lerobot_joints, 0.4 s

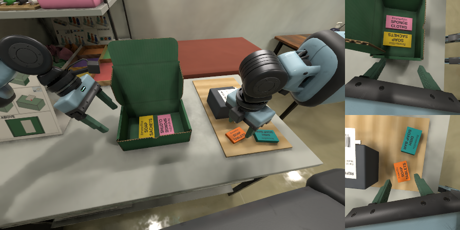R joints 147 57 -111 130 92 -93 146, 414 -291 81, 5 -24 -97, -97 -24 1, 61. L joints 126 42 -85 99 111 -79 -44, 517 123 117, -9 -41 -91, -98 20 0, 86. Torso joints 319. Base. Head -13 48. Camera 218 -17 417, 65 -15 -75, -22 -98 0
{"right_j1.pos": 146.9, "right_j2.pos": 56.9, "right_j3.pos": -111.5, "right_j4.pos": 129.7, "right_j5.pos": 91.8, "right_j6.pos": -93.4, "right_j7.pos": 146.3, "right_grip.pos": 56, "left_j1.pos": 125.9, "left_j2.pos": 41.6, "left_j3.pos": -84.8, "left_j4.pos": 99.1, "left_j5.pos": 110.7, "left_j6.pos": -78.7, "left_j7.pos": -44.5, "left_grip.pos": 78, "t1.pos": 318.6, "forward.pos": 0.0, "left.pos": 0.0, "turn_left.pos": 0.0, "pan.pos": -12.6, "tilt.pos": 48.3}

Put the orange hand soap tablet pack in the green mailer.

{"right_j1.pos": 141.9, "right_j2.pos": 59.6, "right_j3.pos": -117.0, "right_j4.pos": 129.2, "right_j5.pos": 82.5, "right_j6.pos": -87.8, "right_j7.pos": 144.2, "right_grip.pos": 56, "left_j1.pos": 125.9, "left_j2.pos": 41.6, "left_j3.pos": -84.8, "left_j4.pos": 99.1, "left_j5.pos": 110.8, "left_j6.pos": -78.8, "left_j7.pos": -44.5, "left_grip.pos": 78, "t1.pos": 318.3, "forward.pos": 0.0, "left.pos": -0.2, "turn_left.pos": 0.0, "pan.pos": -12.6, "tilt.pos": 48.3}
